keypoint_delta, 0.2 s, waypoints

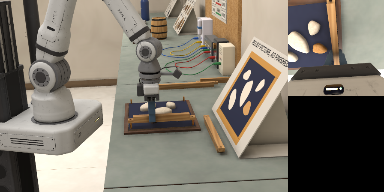R 4 486 1335, 0 100 0, 3 0 -100, 17. Camera 533, -1 30 96, 100 5 0

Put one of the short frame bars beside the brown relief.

R501501500500500495500500507
